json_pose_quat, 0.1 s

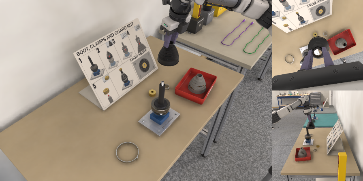R 767 -209 1166, 16 -12 -98, -60 -80 0, 28. Base. Camera 723 601 1674, 16 -70 -69, -98 -21 -2
{"arm": {"position": [0.767, -0.209, 1.166], "rotation": [0.033, 0.944, -0.314, 0.096], "gripper": 0.028}, "base": [0.000, 0.000, 0.000]}

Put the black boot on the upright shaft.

{"arm": {"position": [0.770, -0.155, 1.178], "rotation": [0.030, 0.945, -0.311, 0.095], "gripper": 0.020}}
